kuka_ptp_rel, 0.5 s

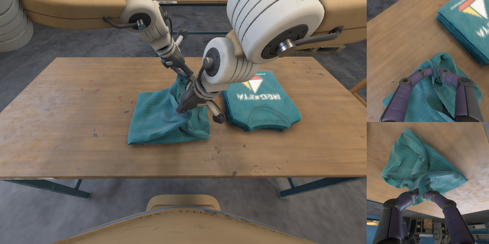R joints 115 8 -92 113 -71 -5 68, 388 -2 155, 36 30 -88, -64 77 0, 0, tips 0 -21 145, 0 -4 143. L joints 118 -3 -122 65 -43 18 -138, 571 2 154, 40 -31 -86, -62 -79 0, 1, tips 0 22 144, 0 4 142. Torso joints 423. Base. Head 0 54. Camera 103 0 482, 59 0 -81, 0 -100 0

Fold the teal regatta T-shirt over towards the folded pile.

R: PTP_REL {A1 -0.16, A2 0.05, A3 -0.02, A4 -0.25, A5 0.25, A6 0.08, A7 -0.77}
L: PTP_REL {A1 0.20, A2 0.43, A3 0.12, A4 0.60, A5 -0.28, A6 -0.27, A7 0.40}
L: GRIP(0.0)
SET_base({forward 0.0, left 1.2, turn_left -0.20})
